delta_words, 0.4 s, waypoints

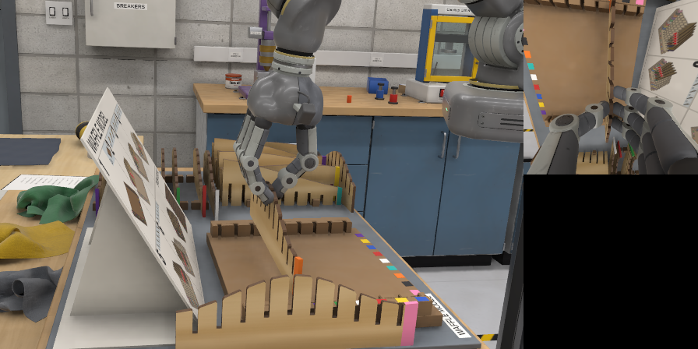R 27 267 911, -12 99 5, -97 -10 -22, 0, tips 0 -12 175, 30 11 178, 0 11 178, -30 11 178. Base. Camera 428, 1 27 96, 100 -5 0

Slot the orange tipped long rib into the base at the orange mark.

R right 1 down 12 near 2 tipnear 1t500527484i500485493m500486493r500485494
